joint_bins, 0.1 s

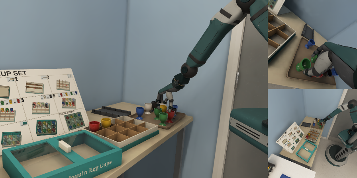R joints -35 30 117 -4 0, 494 325 92, 0 0 -100, 82 57 0, 35, tips 15 12 124, 15 81 125, 6 44 74. Torso joints 618. Base. Camera -521 615 354, 98 -13 -16, -12 -99 6

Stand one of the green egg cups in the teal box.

128 130 128 126 128 95 128 128 128 128 128 128 128 128 128 128 128 128 128
